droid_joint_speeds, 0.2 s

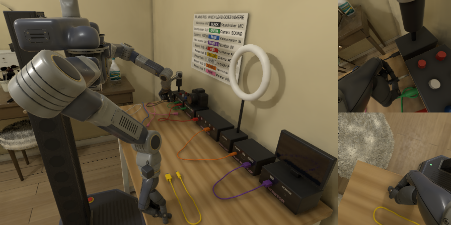R joints 97 94 -141 114 -133 51 50, 252 -495 26, 61 -35 -71, -77 -3 -64, 0, tips 30 55 118, 19 39 121, 6 45 63, -10 43 56, -22 42 51. L joints 50 78 -112 81 -126 78 -32, 523 348 29, 26 -17 -95, 14 -97 21, 1, tips 18 -35 106, 19 -57 107, 6 -45 63, -10 -43 56, -22 -42 51. Torso joints 580. Base. Camera 131 -900 567, 27 87 -43, 96 -29 0

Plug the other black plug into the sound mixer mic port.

[0.00, 0.00, 0.00, 0.00, 0.00, 0.00, 0.00, 1.00, 0.000, 0.000, 0.000, 0.000, 0.000, 0.000, 0.000, 0.000, 0.000, 0.000, 0.000, 0.000, 0.000, 0.000, 0.000, -0.01, 0.01, 0.02, -0.01, 0.02, 0.01, -0.01, 1.00, 0.000, 0.000, 0.000, 0.000, 0.000, 0.000, 0.000, 0.000, 0.000, 0.000, 0.000, 0.000, 0.000, 0.000, 0.000, 0.000, 0.000, 0.000, 0.00]
